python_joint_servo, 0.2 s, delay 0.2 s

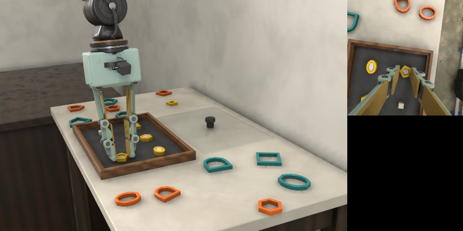R joints 8 60 86 -15 33 94, 903 -169 36, 0 -14 -99, -100 0 0, 33. Torso joints 230. Camera 647 -1132 459, 36 87 -33, 92 -39 -3
arm.servo_j([0.139, 1.054, 1.508, -0.255, 0.578, 1.646])
arm.gripper.move(0.033)
torso.move(0.230)

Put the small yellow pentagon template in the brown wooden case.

arm.servo_j([0.140, 1.055, 1.509, -0.256, 0.575, 1.648])
arm.gripper.move(0.047)
